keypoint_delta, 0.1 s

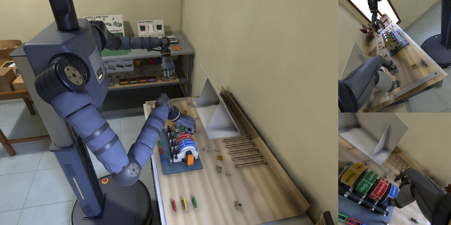R 73 720 752, -1 100 1, 98 1 21, 34, tips 15 14 125, 15 83 126, 6 44 75, -10 40 66, -21 39 59. L -24 688 1227, 0 100 0, -20 0 98, 21, tips 15 -29 125, 24 -65 126, 6 -65 126, -10 -40 66, -21 -39 60. Base. Camera 891, 0 62 79, 100 1 0

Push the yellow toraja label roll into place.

R497505541516500501488500494t500510500i500488500m500500500r500500500l500500500 L500500500501500495499500504t500500500i500500500m500500500r500500500l500499499 B500500500
